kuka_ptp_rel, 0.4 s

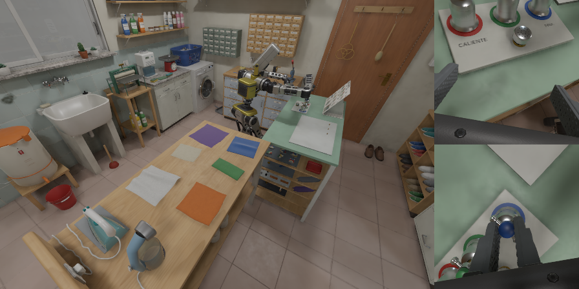R joints 96 68 -86 103 -97 111 133, 411 -399 1004, -6 -28 -96, -98 18 1, 18. L joints 84 5 -92 56 -48 54 116, 519 -142 952, -11 -77 -63, -99 14 0, 110. Torso joints 390. Base. Camera -1332 -1322 1797, 44 64 -63, 83 -56 1

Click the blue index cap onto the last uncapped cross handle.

R: PTP_REL {A1 -2.54, A2 -1.94, A3 -0.78, A4 -1.05, A5 -1.13, A6 -2.65, A7 1.59}
R: GRIP(12.4)
L: PTP_REL {A1 -0.04, A2 -0.02, A3 0.03, A4 -0.11, A5 0.03, A6 0.06, A7 -0.08}
